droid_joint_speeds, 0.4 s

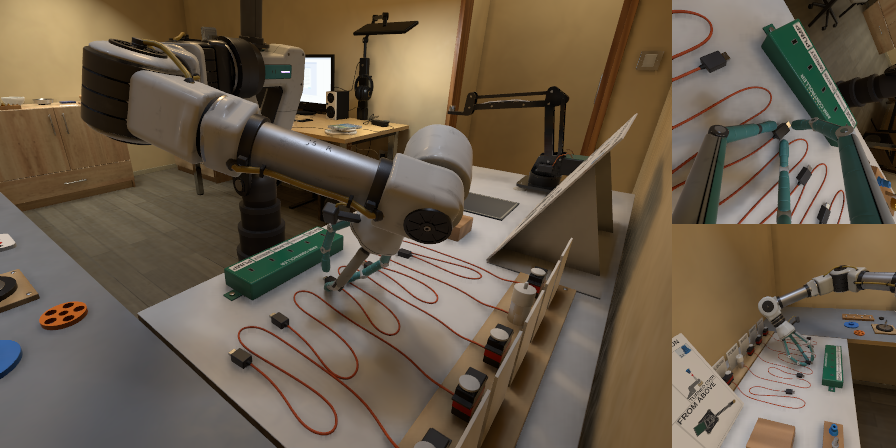R joints 96 44 -106 74 -64 103 98, 475 -223 17, -59 8 -80, -28 91 30, 26, tips 0 -19 200, 17 10 200, -17 10 200. Torso joints 256. Camera 822 -641 358, -58 71 -40, 77 64 1

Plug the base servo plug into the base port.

[-0.01, 0.00, 0.00, -0.01, 0.00, -0.01, 0.00, 0.85, 0.000, 0.002, 0.000, -0.005, -0.004, 0.001, 0.003, -0.003, 0.001, -0.001]
